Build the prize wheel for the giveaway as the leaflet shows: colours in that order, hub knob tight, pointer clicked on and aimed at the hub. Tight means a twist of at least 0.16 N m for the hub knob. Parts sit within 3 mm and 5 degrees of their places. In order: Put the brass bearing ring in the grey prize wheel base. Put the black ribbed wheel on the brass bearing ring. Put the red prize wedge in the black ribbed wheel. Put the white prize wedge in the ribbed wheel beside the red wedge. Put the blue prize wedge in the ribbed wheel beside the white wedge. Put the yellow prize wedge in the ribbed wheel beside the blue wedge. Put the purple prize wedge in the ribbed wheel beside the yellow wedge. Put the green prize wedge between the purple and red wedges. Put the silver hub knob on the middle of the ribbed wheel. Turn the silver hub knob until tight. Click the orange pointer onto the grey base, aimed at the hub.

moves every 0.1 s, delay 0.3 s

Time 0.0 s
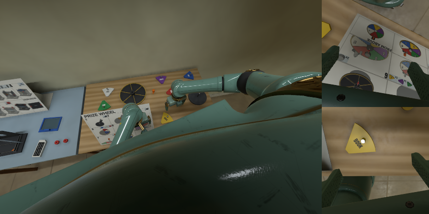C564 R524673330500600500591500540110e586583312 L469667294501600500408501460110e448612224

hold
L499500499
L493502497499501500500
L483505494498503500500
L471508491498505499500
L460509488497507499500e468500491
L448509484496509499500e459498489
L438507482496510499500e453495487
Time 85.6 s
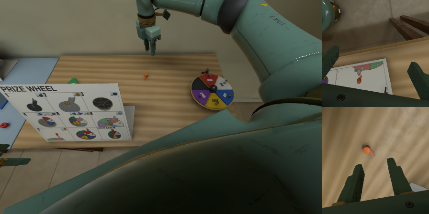C564 R487596369500600500563500423038e551539335 L363614253501600499409501541110e371539183

B514526507
B517532508
B519538509
B522543510
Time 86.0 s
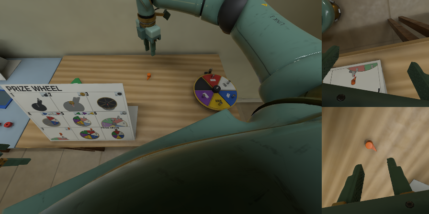C564 R487596369500600500563500423038e549539335 L363614253501600499409501541110e369539183

B524547511
B525550512
B526552512
B527554513
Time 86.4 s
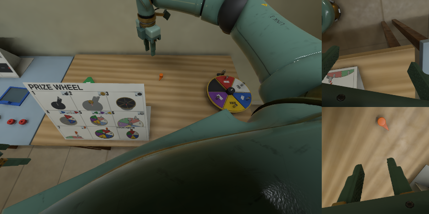C564 R487596369500600500563500423038e548539335 L363614253501600499409501541110e368539183

B528554513
B528554513
B527552512
B525550512
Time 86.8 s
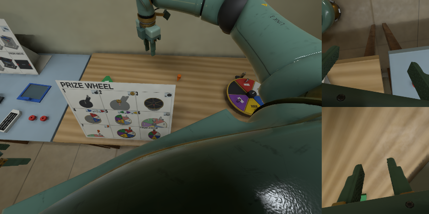C564 R487596369500600500563500423038e548539335 L363614253501600499409501541110e368539183

B523546511
B521542510
B519537509
B516532507
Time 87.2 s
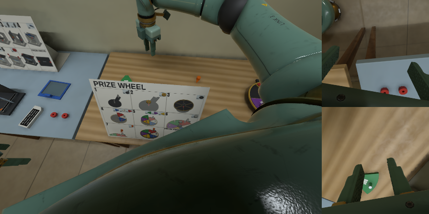C564 R487596369500600500563500423038e549539335 L363614253501600499409501541110e369538183

B513525506
R502499499 B510519505
B506512503
hold
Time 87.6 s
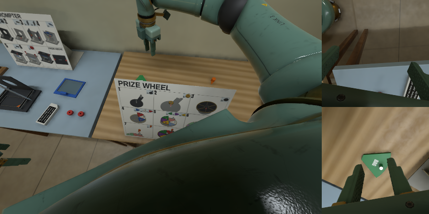C564 R488596369500600500563500423038e550539335 L364615253501600499409502541110e370538183

hold
hold
R497506494500494500500
R491513487500486500500
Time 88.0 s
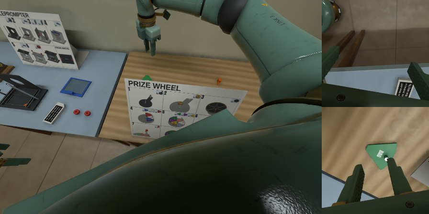C564 R488596369500600500563500423038e552539335 L363615253501600499409502541110e372539183

R486522479500477500500
R484530474500472500500
R483535473500472500500
R485537476500476500500
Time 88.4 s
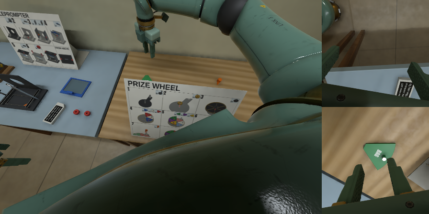C564 R485599366500600500573500432038e551541334 L363614253501600499409501541110e371539183

R490542485500486501500
R497547493
R500540498
R501528500
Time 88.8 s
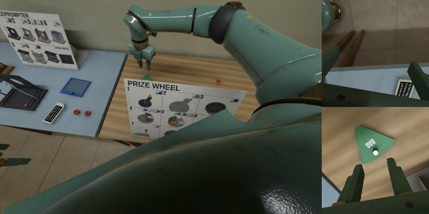C564 R478615355500600500593500464038e546549333 L363614253501600499409501541110e371539183

R501513500
hold
hold
R500500500
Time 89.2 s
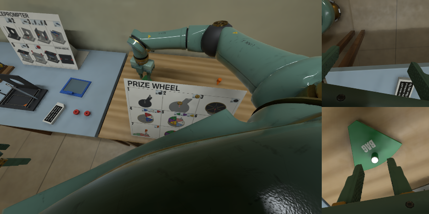C564 R478630354500600499594500465038e544557331 L363614253501600499409501541110e371539183

R500501500
R500507499
R500514499
R500520499
